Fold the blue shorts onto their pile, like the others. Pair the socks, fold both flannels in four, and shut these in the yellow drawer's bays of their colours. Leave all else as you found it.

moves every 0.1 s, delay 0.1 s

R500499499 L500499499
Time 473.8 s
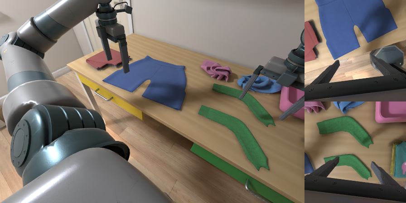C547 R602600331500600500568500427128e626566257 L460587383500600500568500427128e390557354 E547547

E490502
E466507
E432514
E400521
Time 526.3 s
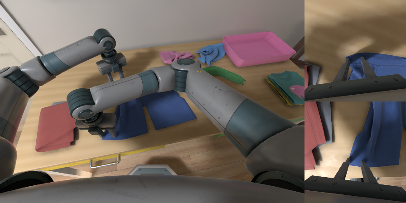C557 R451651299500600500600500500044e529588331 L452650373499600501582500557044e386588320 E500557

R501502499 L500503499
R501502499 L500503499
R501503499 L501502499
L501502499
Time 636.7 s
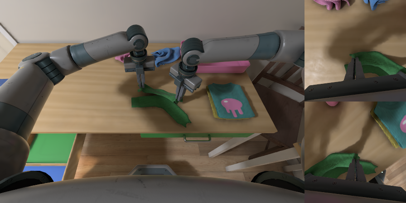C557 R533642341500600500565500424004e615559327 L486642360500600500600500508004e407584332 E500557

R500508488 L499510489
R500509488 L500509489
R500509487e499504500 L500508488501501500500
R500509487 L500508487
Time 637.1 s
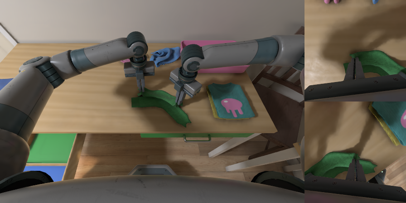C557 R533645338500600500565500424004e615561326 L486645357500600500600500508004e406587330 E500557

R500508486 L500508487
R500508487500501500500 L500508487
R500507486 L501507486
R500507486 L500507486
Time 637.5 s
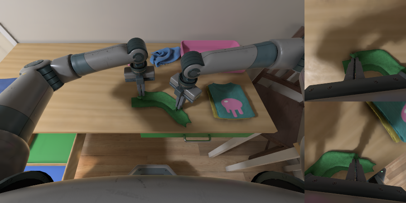C557 R533648333500600499564500423004e615563326 L486648353500600501600500507004e405589329 E500557

R500506485 L500506486
R500505485 L500506486499501500500
R500504486 L500505487
R499504488 L500504488
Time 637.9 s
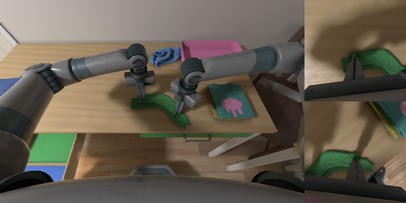C557 R533650328500600500564500423004e616565325 L486650348500600500600500506004e404592328 E500557

R500503490 L500502491
R500502492 L500501492
hold
L500500497
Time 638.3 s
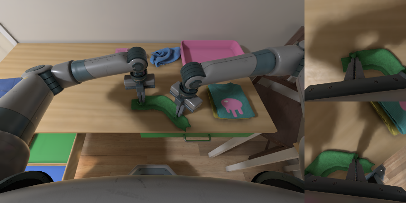C557 R533651326500600499564500423004e616566325 L486651345500600500600500506004e404593327 E500557

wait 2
R499496499 L500496499
R499492498 L500492499
R499487498 L500488499
R499485498 L500486498
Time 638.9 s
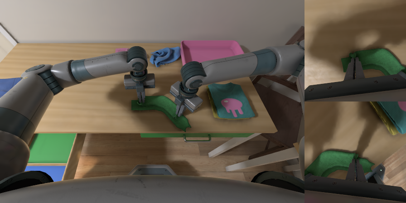C557 R533649326500600500564500423004e616565325 L486649345500600500600500506004e404592328 E500557

R499485497 L500486498501500500500e499490503
R499486497 L500486498
R499488496500501500500 L499488497
R498490494 L499490495
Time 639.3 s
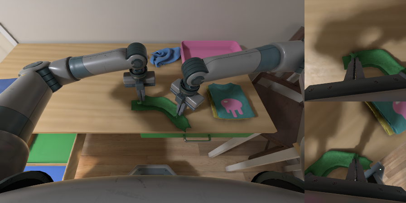C557 R532644325500600499564500423004e616563326 L486645344500600500600500506004e404589329 E500557

R497492489 L499491491500501500500e498494502
R497492485500501500500 L499493488e497491503
R498494484 L499494487e497488504
R498495485 L499495489500501500500e497488503
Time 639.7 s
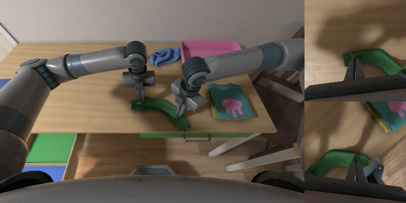C557 R532642321500600500563500422004e615561326 L486642341500600501600500505004e403586330 E500557

R499498490500501500500 L500497493e498492502
R499501494 L500500497
R500505498500501500500 L500505498499501500500
R500507499 L500509499
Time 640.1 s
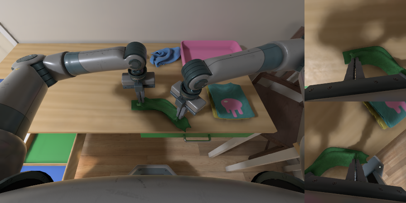C557 R531642318500600500562500422004e615562326 L486643340500600500600500504004e402584330 E500557

R500511500500501500500 L500512499
R500514500e499506500 L499514500
R500516500e499508499 L499514500501501500500
R500515501 L499514500
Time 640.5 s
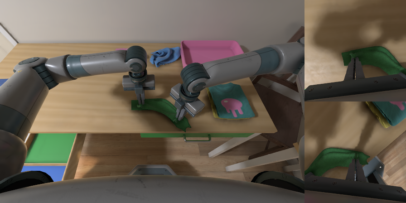C557 R532648319500600499561500421004e614565326 L486648340500600500600500503004e402587329 E500557

R500513501501501500500 L499513500
R500510501 L499511500
R500506500
R500502499500500500500 L500502500
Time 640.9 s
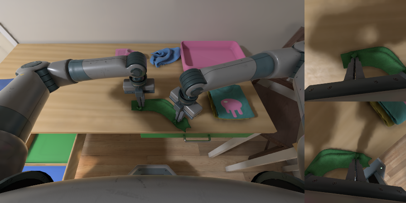C557 R532652319500600500561500421004e614568326 L486652340500600500600500503004e402589328 E500557

hold
R500500499
hold
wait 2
R502499498500500500514 L498499499500500500506
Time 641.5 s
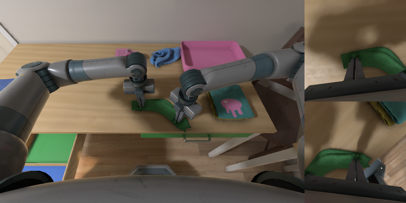C557 R532652319500600500561500421004e614568326 L486652340500600501600500503004e402589328 E500557

R503499496500500500524 L495499499500500500524
R505499493 L492499499
R506499491500500500514 L490499499500500500514
R506499490 L490499499
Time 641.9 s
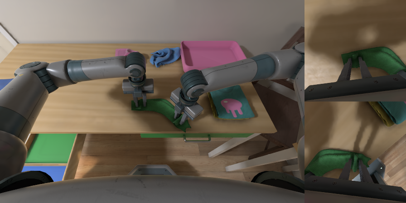C557 R533652318500600500561500421040e616568324 L484652340500600500600500503040e400589327 E500557

R506498490 L490498499
R506496491 L490496498
R506494492 L490495498
R506492493 L490493497
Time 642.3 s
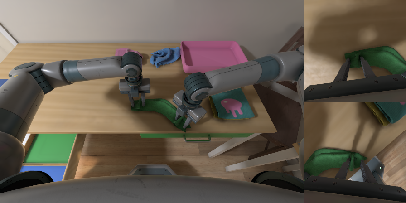C557 R535651315500600500561500421042e618568323 L481652340500600500600500503042e397588326 E500557

R505491494500499500503 L491492498500500500503
R505491496500498499500 L492491498
R505492497500497499500 L493491499
R506492498500497500500 L494491499
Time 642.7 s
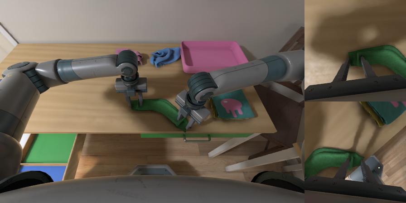C557 R537648313500600500562500422045e620566322 L477649340500600500600500503045e394587326 E500557

R506491498500496500500 L494491500
R506490499500496500500 L494490500
R506490499500496500505 L494490500500500500505
R506490499500496500500 L494490499
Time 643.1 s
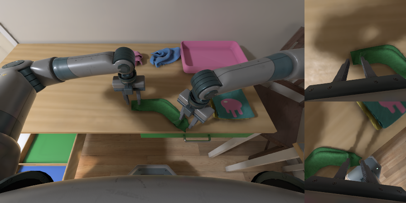C557 R540645313500600500566500425050e623564321 L475646340500600500600500503048e392585325 E500557

R506490499500497500500 L495490499
R506490499500497500500 L496489498
R505489500500496500500 L496488498
R505489500500496500500 L496488499
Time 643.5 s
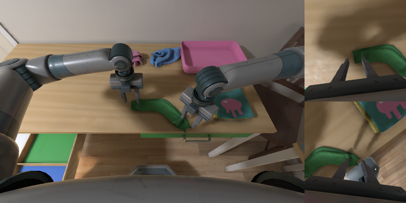C557 R542642313500600500569500427050e625561319 L474643340500600500600500503050e390583325 E500557

R505489501500496499500 L496489499
R505488502500497499500e505487498 L497489499
R505488502500497500500 L498488499
R504488502500497500500 L498488500
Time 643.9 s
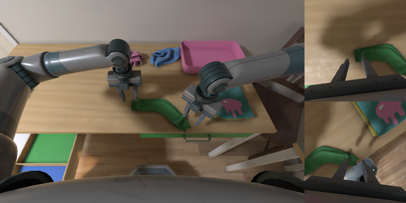C557 R543638314500600500572500431050e627557318 L473639340500600500600500503050e390581325 E500557

R504490502500497500500 L499490500
R503491502500497500500 L500491500
R502494502 L500493499
R501496501
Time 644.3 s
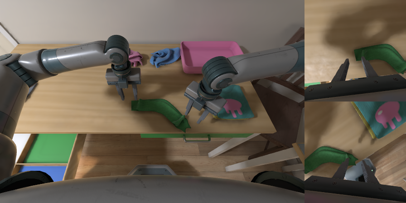C557 R545635315500600500575500433050e629555317 L472636340500600500600500503050e390579326 E500557

hold
hold
hold
R503497501500497500500 L509499499500502500505
R507495503500493500500 L520499499500505500500
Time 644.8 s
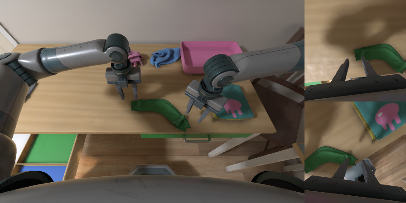C557 R545635315500600500575500434050e629554317 L473635340500600500600500503050e390579326 E500557

R513493507500489500500 L533500498500508500500
R517491510500486500500 L540501497500510500500
R520490513500484500500 L543502497500511500500
R520489514500483500500 L542503497500512500505
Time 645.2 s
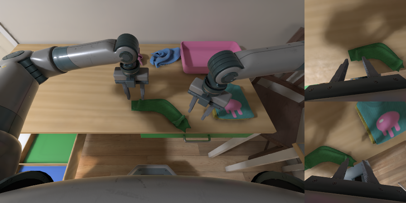C557 R550633318500600499583500445050e634552312 L484636339500600500600500493055e402580332 E500557

R521489516501484499500 L540505498500512500500
R522489517501484499500 L538507498500512499500
R522489519501484499500 L535508498500512499500
R522489520500483500500 L531509497501512499500
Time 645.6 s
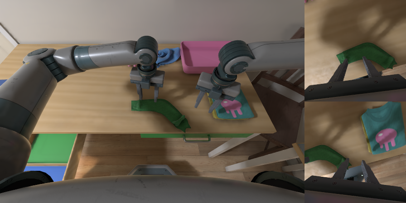C557 R557629324500600500593500463050e640549306 L498638339500600499598500478060e416582335 E500557

R522490521500482500500 L528512497501512500500
R523490521500482500500 L526517497501511500505
R522490521500483499500 L522522499500509500500
R519491520501484499500 L517523499500508499500
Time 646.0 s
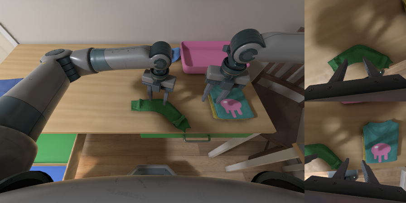C557 R566626332500600500599500484050e644547300 L508643338499600500594501465065e425585336 E500557

R515492517501487499500 L512520499500506499497
R511494512500491500500 L507515498500505499500
R506496506500495500500 L504508498
hold
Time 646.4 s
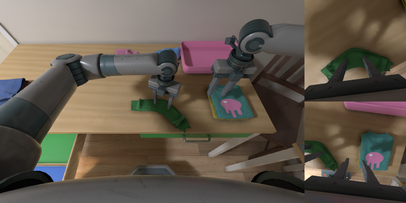C557 R571623337500600500600500499050e646547298 L513650338500600499591500458062e428588335 E500557

R500498500
L499499499501500500500
hold
hold
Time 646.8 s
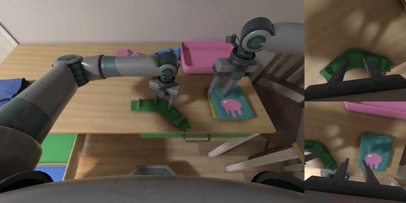C557 R571623338500600500600500500050e646546298 L513651338500600500590500457062e428588335 E500557

hold
hold
hold
R498499499
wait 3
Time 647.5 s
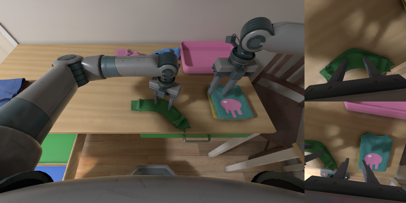C557 R571623338500600500600500500050e646546298 L513651338500600500590500457062e428588335 E500557

hold
L499501499
L499502499
L499503499
L499503500
L500504499
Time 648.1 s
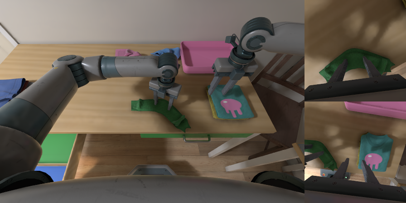C557 R571623338500600500600500500050e646546298 L513652338500600500590500457062e428588335 E500557

L499504499
L499503499
L499503499
L499503499
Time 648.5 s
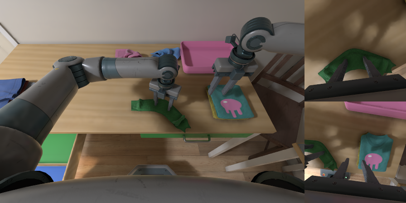C557 R571623338500600500600500500050e646546298 L513653338500600500590500457062e428589335 E500557

L499504499
L499504499
L499503499
hold
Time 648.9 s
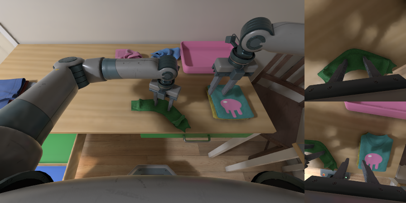C557 R571623338500600500600500500050e646546298 L513654338500600500590500457062e428590335 E500557

hold
hold
L499502499500500500490
R499499499 L499502499500500500490
L499502499500500500503
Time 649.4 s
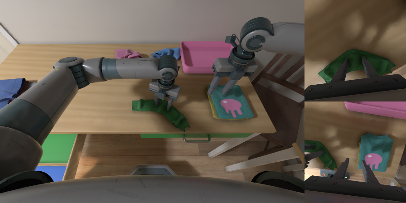C557 R571623338500600500600500500050e646547298 L513654338500600500590500457052e428590335 E500557

hold
L499502499500500500493
hold
hold
hold
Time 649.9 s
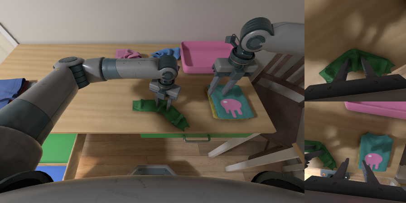C557 R571623338500600500600500500050e646547298 L513654338500600500590500457046e428590335 E500557

L499503499500500500493
hold
L499502499
hold
L499502499500500500492
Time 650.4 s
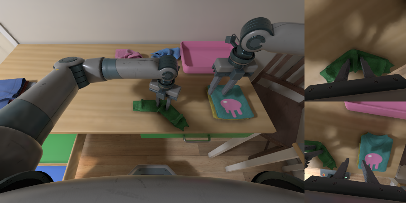C557 R571623338500600500600500500050e646547298 L513654338500600500590500457039e428590335 E500557

hold
hold
hold
L499503499500500500493
hold
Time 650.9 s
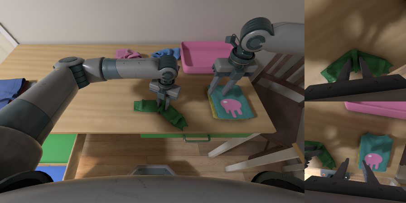C557 R571623338500600500600500500050e646547298 L513654338500600500590500457026e429590335 E500557

L499502499
hold
L499502499500500500492
hold
hold
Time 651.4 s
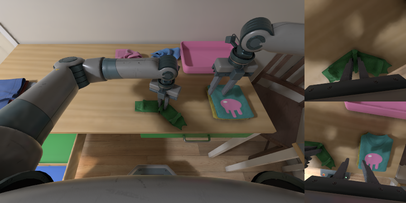C557 R571623338500600500600500500050e646547298 L513654338500600500590500457019e429590335 E500557

hold
L499503499500500500492
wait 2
L499502499
L499502499500500500495
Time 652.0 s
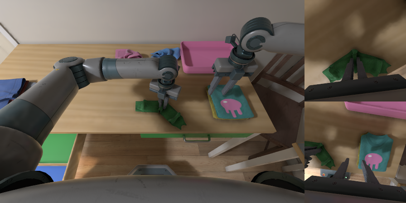C557 R571623338500600500600500500050e646547299 L513654339500600500590500457008e429590335 E500557

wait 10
L498503498
hold
hold
L499502499
hold
hold
L499503499
hold
hold
L499502499
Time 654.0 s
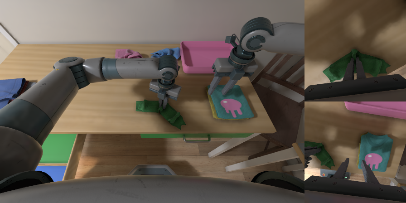C557 R571623338500600500600500500050e646546298 L513654338500600500590500457008e429590335 E500557

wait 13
L499503498
hold
hold
L498502499
hold
hold
L499503499
hold
hold
hold
L499502499
hold
hold
hold
hold
hold
hold
L499503499
hold
hold
L498502499
hold
hold
L499503498
hold
hold
L499495499
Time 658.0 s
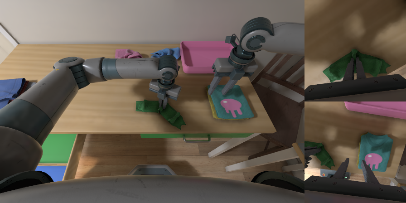C557 R571623338500600500600500500050e646547298 L513654338500600500590500457008e429590335 E500557

L499490499
L498481499
L498474499
L498469499
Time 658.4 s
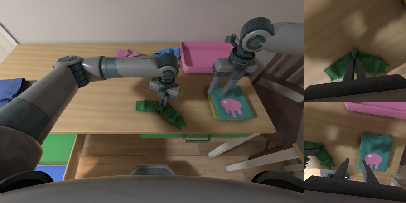C557 R571623338500600500600500500050e646546298 L513650338500600500590500457008e428587336 E500557

L499469499
L500470499
L500470500
L499470500e501473507
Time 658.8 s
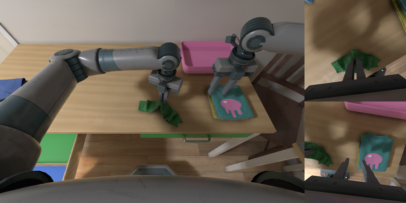C557 R571623338500600500600500500050e646546298 L513638338500600500590500457008e429581338 E500557

L498470500e499465508
L497468499e497466507
L495467497e496473505
L493467497e495477504
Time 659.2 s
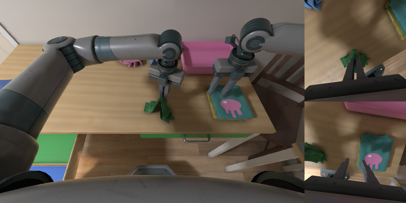C557 R571624338500600500600500500050e646547298 L513629338500600500590500457008e428571340 E500557

L491468497e492472504
L489472497e490468503
L487475496e488472501
L485482496e486483499
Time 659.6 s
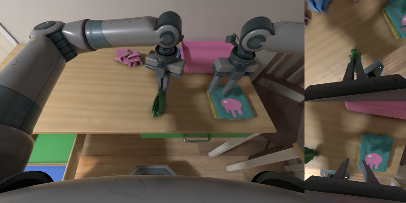C557 R571623338500600500600500500050e646546298 L509616337500600501590500457008e425559341 E500557

L483487496e485491498
L481491496
L478492496
L475492496
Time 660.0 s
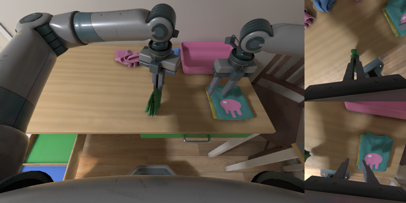C557 R571624338500600500600500500050e646547298 L504614337500600500590500457008e419557340 E500557

L472493497
L469494496
L467496496
L467496496
